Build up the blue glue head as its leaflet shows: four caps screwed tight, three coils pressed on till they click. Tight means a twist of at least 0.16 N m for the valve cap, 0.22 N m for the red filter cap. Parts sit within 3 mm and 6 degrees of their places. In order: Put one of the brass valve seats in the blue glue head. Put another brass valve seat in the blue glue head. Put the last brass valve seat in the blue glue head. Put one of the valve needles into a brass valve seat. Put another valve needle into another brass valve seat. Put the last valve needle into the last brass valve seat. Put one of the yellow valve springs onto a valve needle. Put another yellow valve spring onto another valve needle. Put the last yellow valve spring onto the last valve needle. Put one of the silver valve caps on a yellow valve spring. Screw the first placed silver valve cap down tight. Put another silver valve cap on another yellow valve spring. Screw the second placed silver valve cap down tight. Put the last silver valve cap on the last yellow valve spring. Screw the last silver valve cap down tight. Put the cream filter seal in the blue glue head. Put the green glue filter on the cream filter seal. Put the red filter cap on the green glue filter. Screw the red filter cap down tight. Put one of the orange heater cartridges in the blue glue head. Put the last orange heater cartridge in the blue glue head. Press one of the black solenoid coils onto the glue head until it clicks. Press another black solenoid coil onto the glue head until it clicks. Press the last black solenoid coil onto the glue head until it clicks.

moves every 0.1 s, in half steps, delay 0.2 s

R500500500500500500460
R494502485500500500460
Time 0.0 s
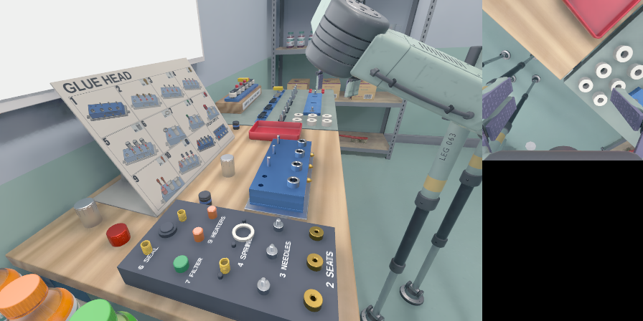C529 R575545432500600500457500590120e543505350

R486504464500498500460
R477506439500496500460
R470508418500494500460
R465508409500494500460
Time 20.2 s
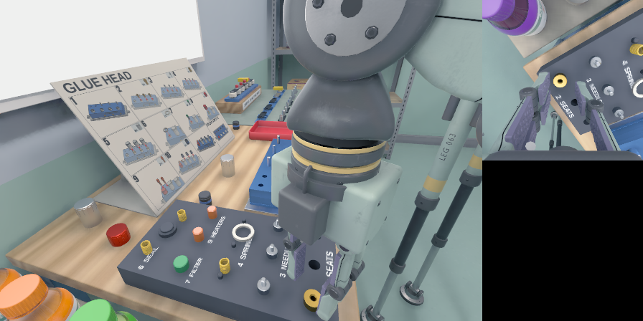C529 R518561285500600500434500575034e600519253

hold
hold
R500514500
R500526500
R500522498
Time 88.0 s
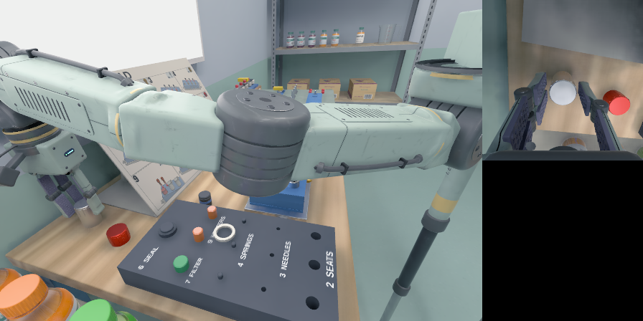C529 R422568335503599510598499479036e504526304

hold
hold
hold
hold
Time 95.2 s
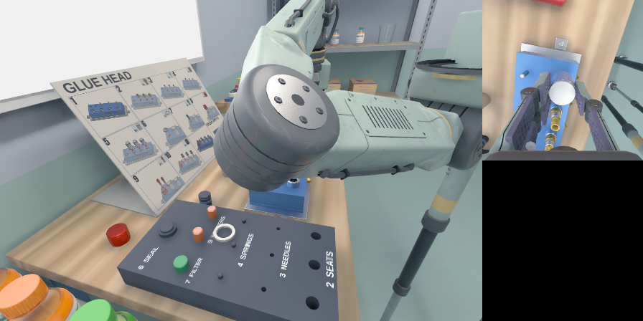C529 R539552384504600508594499465032e508522299

R500504502500620498500e506474503
R502504502500618498500e501478506
R502504502500618500500e498480516
R502504502500620500500e496484518
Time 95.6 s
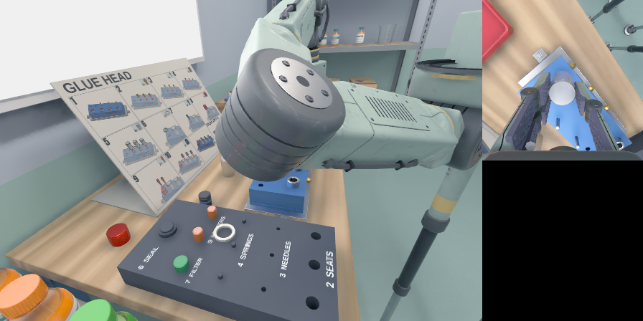C529 R539553384509600502532499405032e509517300

R502506500500618498500e496488518
R502506500500618498500e496490520
R502504500500618500500e496490518
R502504500500618500500e494498519
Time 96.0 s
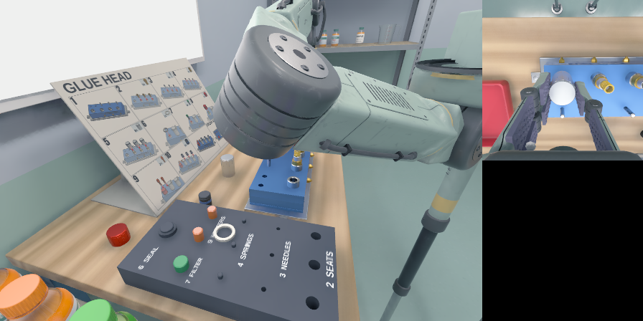C529 R539553384507600495447499416032e508513304

R502504500500618500500e494500517
R502504500500620500500e485520522
R500504500498584500500
R500504500498536500500
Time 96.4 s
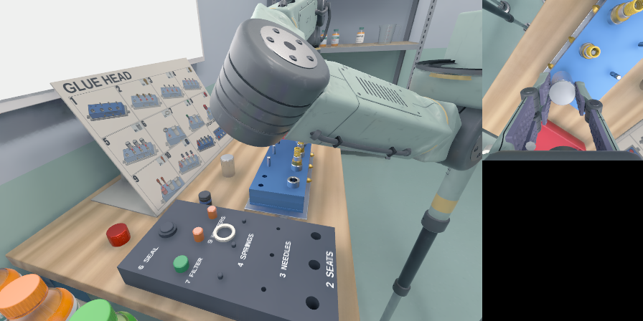C529 R539553384500600492401499488032e506514309

hold
hold
R500500500500500500500
hold
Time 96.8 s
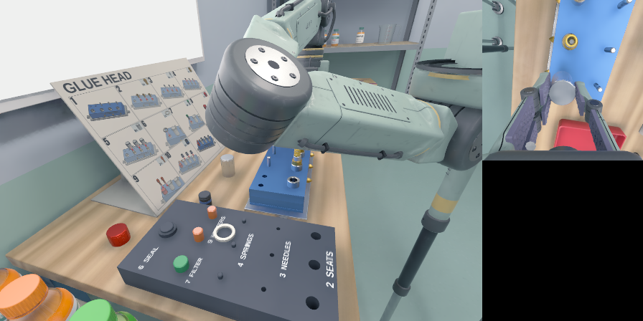C529 R539553384498600492401499515032e505517310

hold
hold
R500500500500500500514
R500500500500500500509
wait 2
R500500500502492500500
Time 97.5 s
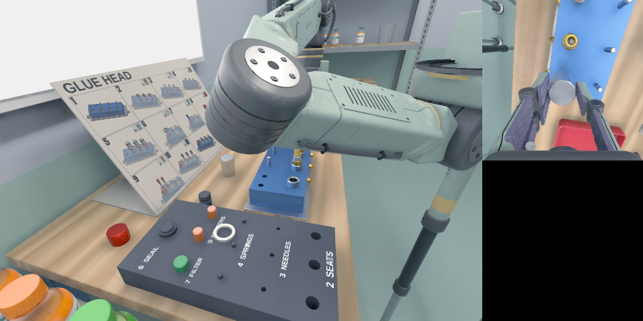C529 R539553384498600492401499515041e505517310

R500502498510454499500e516490466
R498502498516414498500e534474438
R498500498512398499500
R500500500504396500500e543440461
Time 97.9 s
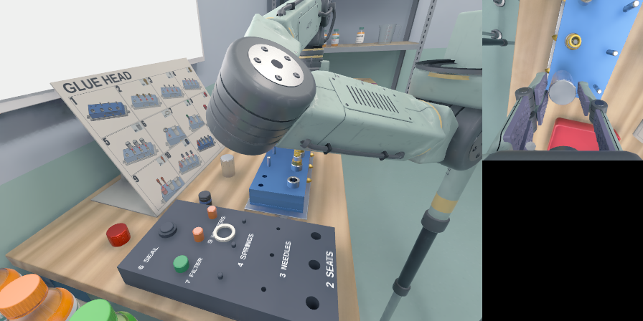C529 R539553384499600496401499490041e508514303

R500500500502394500500e537448476
R502500498500392500500e522472487
R500500500500394500500e504494497
R500500500500394500500e500500500
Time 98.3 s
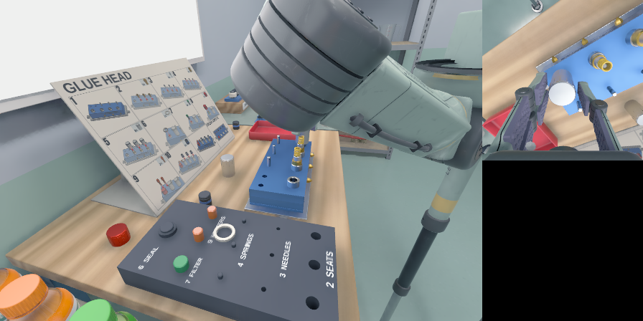C529 R539553384500600500438500421041e515504297

R502500500500394500500e498502500
R502500500500396500500e496506501
R500500500500394500500e498504502
R500500500500394500500e496506501
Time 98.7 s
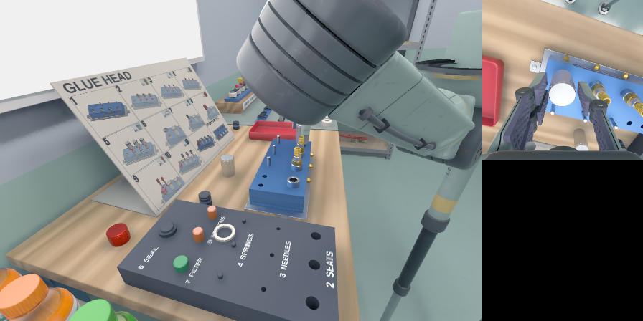C529 R539553384500600500515500401041e515504298

R502500500500392500500e500498500
R502500500500394500500e500498500
R500500500500394500500e502498500
R500500500500394500500e500500500
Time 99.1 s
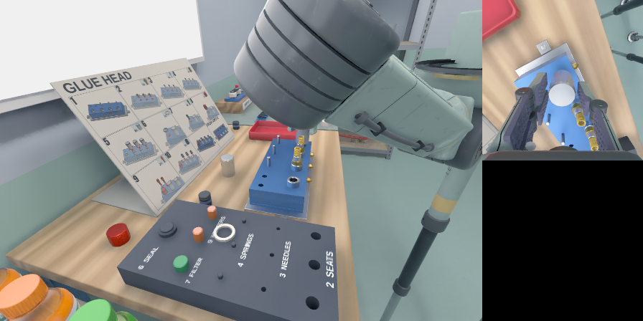C529 R540553384500600500582500443041e515504298

R500500500500394500500e496506503
R500500502500394500500e498502504
R500500502500394500500e498502504
R500500500500392500500e502498500
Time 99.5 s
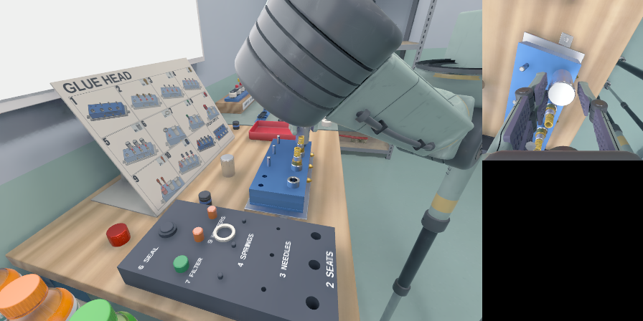C529 R540553384500600500598500520041e515505298

R500500500500394498500e500500498
R498500500500394498500e500500498
R498500500500394500500e500500500
R498500500500394500500e502498500
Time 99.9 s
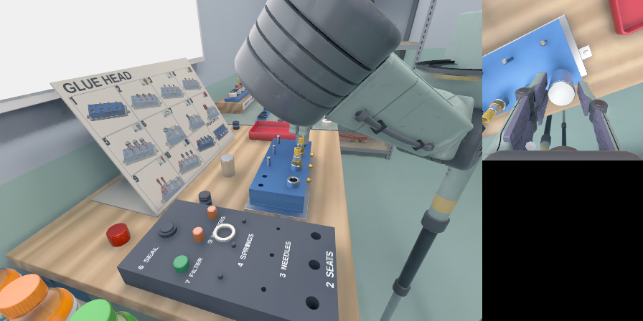C529 R540553384500600500552500585041e515504298

R500500500500392500500e498504502
R498500500500394500500e502498500
R498500500500394500500e508490497
R500498500500402500482
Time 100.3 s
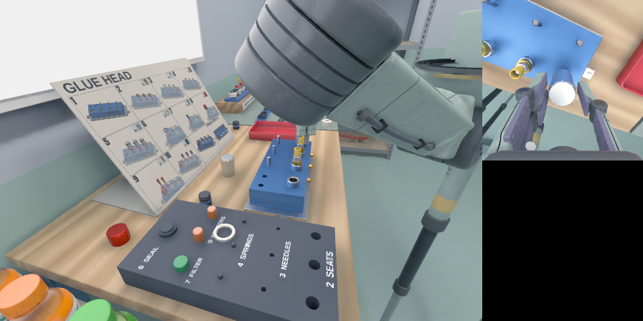C529 R539553384500600500473500596041e515504298

R500498500500438500500
R500500500500478500500
hold
hold
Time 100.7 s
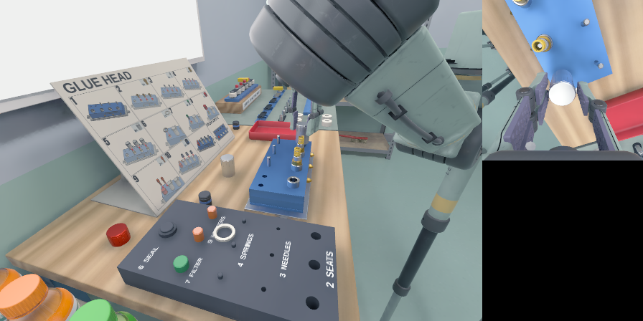C529 R539553384500600500425500566034e519499296

R500502500500500500500
R500502500500508500500
R500500500500550500500
R500500500500596500500
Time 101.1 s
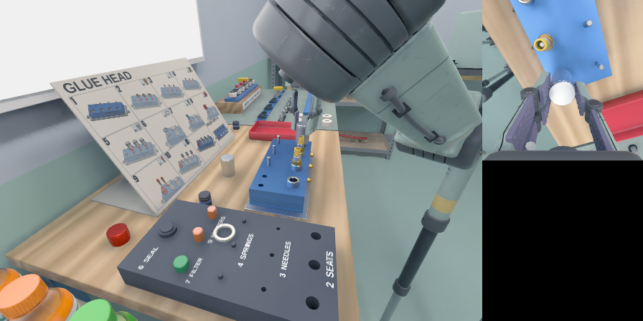C529 R539553384500600500425500566032e519500296

R500500500500614500500
R500502500500616500500e463560526
R500502500500616500500e482530514
R500502500500618500500e493512505
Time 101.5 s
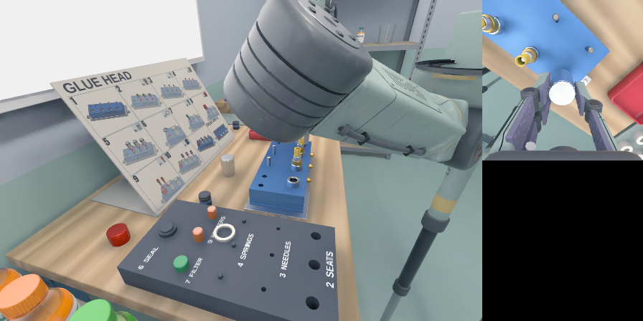C529 R539553384500600500486500599032e509513302

R500502500500620500500e502496496
R500500500500618500500e504494497
R500500500500616500500e500500498
R500502500500618500500e498504500
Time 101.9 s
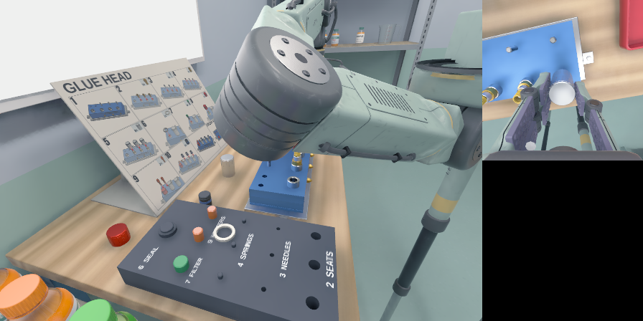C529 R539553384500600500569500573032e509514302

R500502500500616500500e500500500
R500502500500616500500e500500500
R500502500500616500500e500500500
R500502500500620500500e500502500
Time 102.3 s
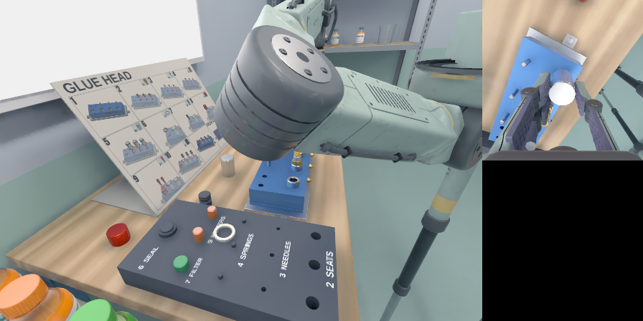C529 R539553384500600500600500492032e509515302

R500502500500620500500e500502502
R500502500500616500500e498504502
R500502500500618500500e502496496
R500502500500618500500e498504500
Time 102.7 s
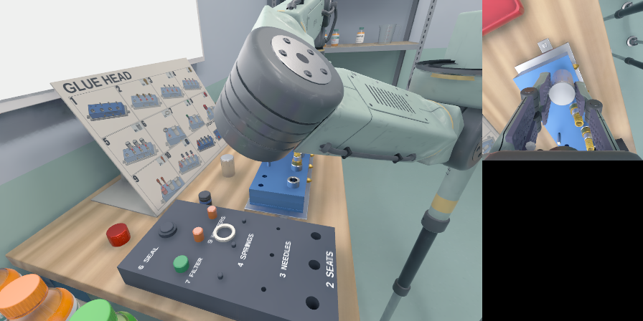C529 R539553384500600500556500417032e508515302

R500502500500620500500e496508501
R498502500500618500500e500500498
R498502500500618500500e502496496
R500502502500616500500e500498498
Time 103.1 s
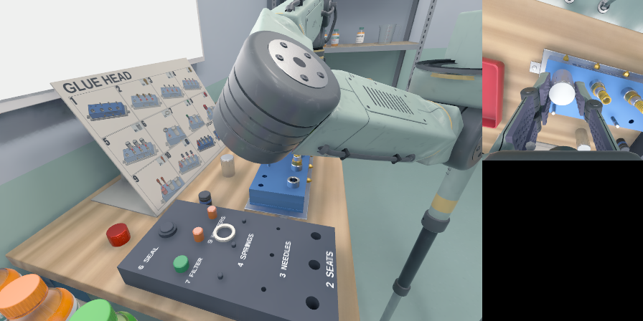C529 R539553384500600500470500405032e508515302

R500502502500618500500e500500500
R500502502500618500500e489520511
R500502502500620500500e473552527
R500502502500610500500
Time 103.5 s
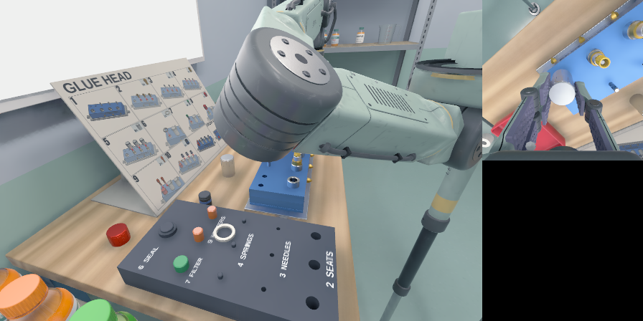C529 R539553384500600500407500463032e507517303

R500502502500568500500e479544524
hold
R500502502500504500500
hold
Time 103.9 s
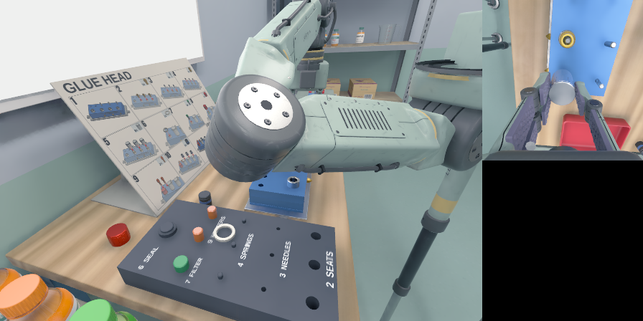C529 R539553384500600500403500526032e503525308

hold
R500500500
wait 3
R500500500500500500514
R500500500500500500509
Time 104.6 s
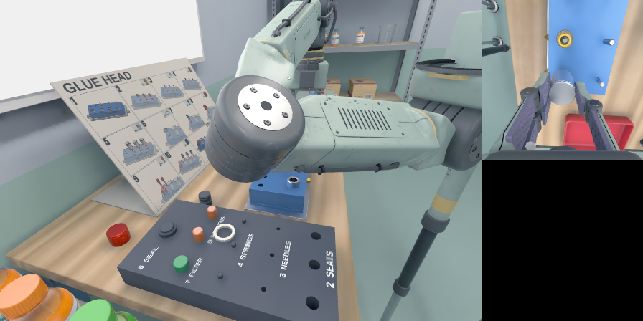C529 R539553384500600500404500527032e503525308

hold
hold
R500500500500496500500
R500500500500458500500
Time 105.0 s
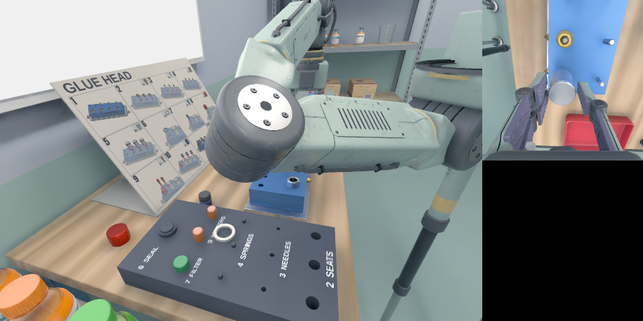C529 R539553384500600500404500527041e503526308

R500502500500412500500e527444463
R500500500500390500500
R500500498502384500500e544428457
R500500500502382500500e551422460
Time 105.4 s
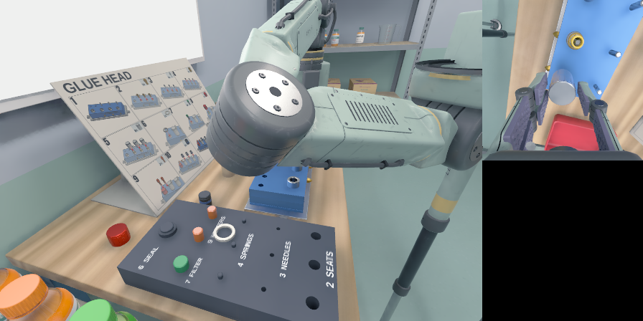C529 R539553384500600499401500484041e508516303

R500500498500380500500e539442475
R500498500500384498500e517478490
R498500500502382500500e507494495
R500500500500384500500e496506500
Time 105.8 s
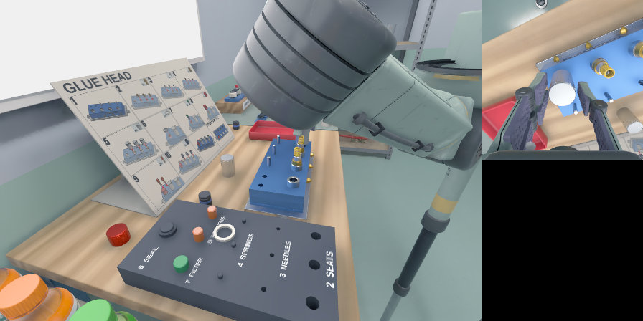C529 R539553384500600500452500412041e516504297

R502498500500382500500e496504501
R502500500500382500500e502498500
R502500500500384500500e504494499
R500500502500382500500e498500502
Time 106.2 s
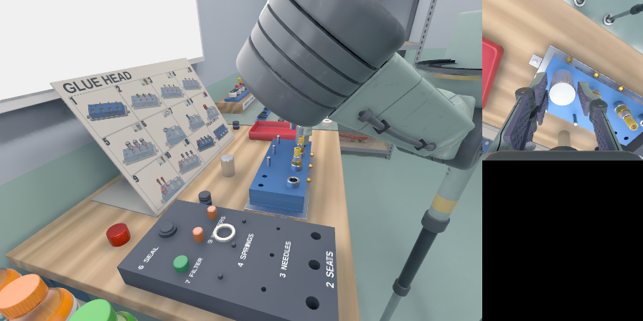C529 R539553384500600500538500407041e516504297

R500500502500384500500e496502503
R500500500500382500500e500500502
R500500500500384500500e498504502
R500500500500384500500e496506501
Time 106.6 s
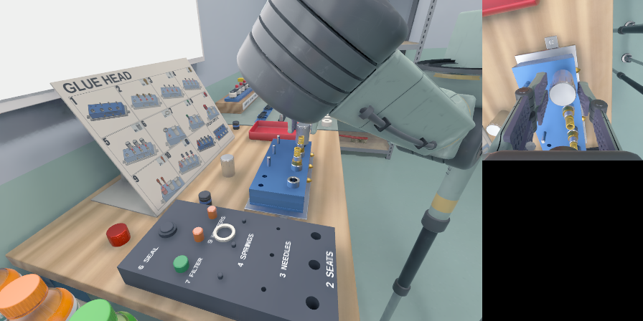C529 R539553384500600500596500472041e516504297

R500500502500384500500e498502502
R500500502500380500500e500498500
R500500500500382500500e500500498
R500500500500384500500e496506500
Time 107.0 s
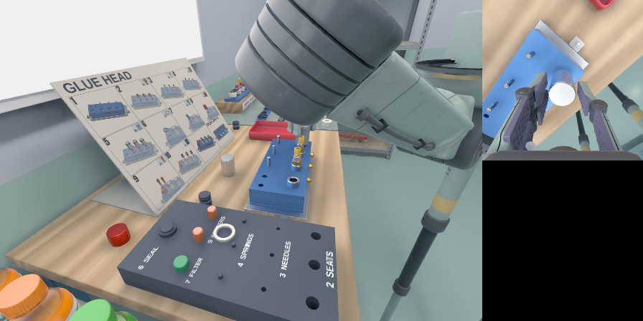C529 R539553384500600500582500558041e515504298

R500500500500382500500e496506500
R498500500500384500500e500500498
R498500500500384500500e502496496
R500500500500384500500e511484493
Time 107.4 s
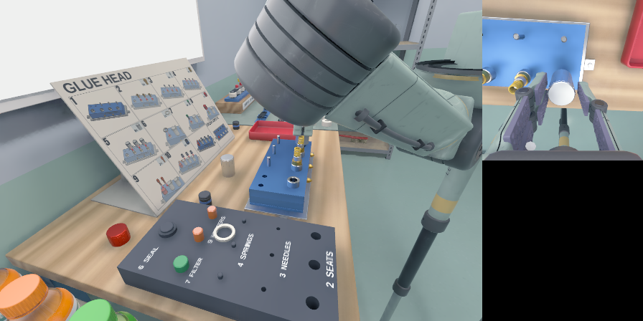C529 R539553384500600500506500600041e515504298

R500500500500384500482e513482494
R500500500500422500500e504496497
R500500500500470500500
hold
